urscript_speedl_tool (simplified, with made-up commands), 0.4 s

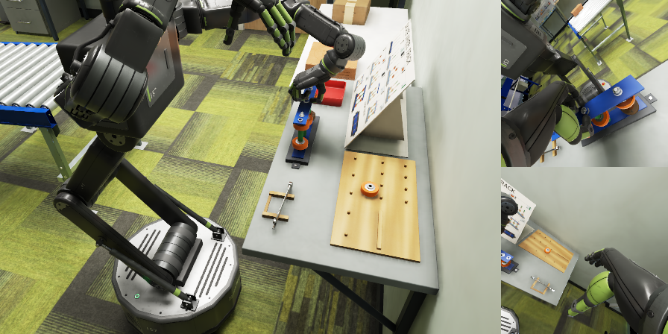R 4 317 707, 0 100 0, 96 0 -27, 96, tips 15 -12 123, 21 106 124, 4 106 125, -13 107 122, -28 104 102. L 147 657 1018, -1 100 -1, 97 0 -26, 11, tips 18 -29 106, 18 -65 108, 6 -44 74, -10 -41 66, -22 -39 59. Base. Camera 1599, -2 67 75, 100 3 0

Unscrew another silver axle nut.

right: speedl(in_tool([-0.002, -0.001, 0.000, 0.00, 0.00, 0.00]), a=5)
right: rq_move(0)
right: set_thumb([0.000, 0.000, 0.000])
right: set_index([0.000, 0.000, 0.000])
right: set_middle([0.000, 0.000, 0.000])
right: set_ring([0.000, 0.000, 0.000])
right: set_little([0.000, 0.000, 0.000])
left: speedl(in_tool([0.000, -0.003, -0.001, 0.02, 0.01, 0.74]), a=5)
left: rq_move(227)
left: set_thumb([0.000, 0.000, 0.000])
left: set_index([0.000, 0.000, 0.000])
left: set_middle([0.000, 0.000, 0.000])
left: set_ring([0.000, 0.000, 0.000])
left: set_little([0.000, 0.000, 0.000])
set_base([0.000, 0.000, 0.000])
